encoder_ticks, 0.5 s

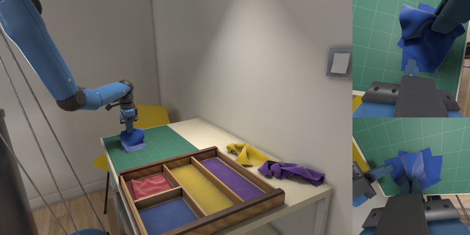R joints -42 16 76 6 -86 42, 417 122 874, 0 14 -99, -1 -99 -14, 10. L joints 15 6 73 28 -88 -107, 447 208 811, 0 -49 -87, -100 -2 1, 0. Torso joints 797. Base. Camera 195 -1021 1286, 37 88 -31, 91 -41 -7
1568,2231,2909,2118,1068,2530,10,2224,2119,2873,2368,1051,826,0,797,0,0,2048

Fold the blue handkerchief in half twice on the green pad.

1566,2236,2899,2116,1070,2532,5,2228,2122,2866,2364,1053,822,0,796,0,0,2048
